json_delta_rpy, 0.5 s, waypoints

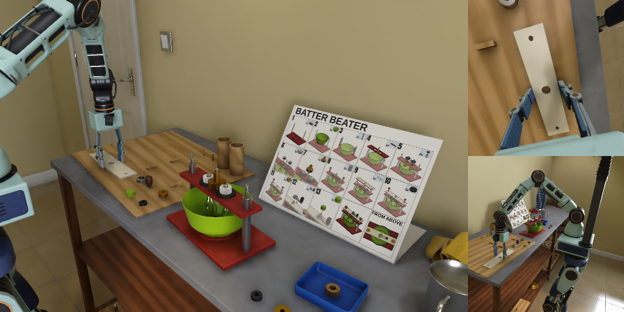R 454 286 30, -1 0 -100, -100 4 1, 59. Base. Camera -59 -905 559, 63 67 -39, 73 -68 0

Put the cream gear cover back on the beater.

{"arm": {"position": {"x": 0.1, "y": 0.0, "z": 25.1}, "rotation": {"roll": 0.0, "pitch": -0.1, "yaw": 0.0}, "grip": 0.36}, "base": {"forward": -0.1, "left": -0.2, "turn_left": 0.0}}
